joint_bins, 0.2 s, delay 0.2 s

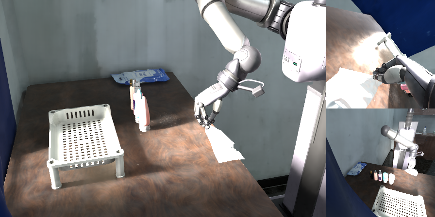R joints 111 9 65 116 -119 -75 115, 426 99 863, 5 0 -100, 100 0 5, 0, tips 13 33 105, 21 39 105, 3 40 107, -10 38 102. Torso joints 700. Camera 738 835 1325, -22 -86 -46, -97 25 0

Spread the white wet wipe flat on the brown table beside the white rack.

128 128 128 128 128 128 128 0 128 128 128 128 128 128 128 128 128 128 128 128 128
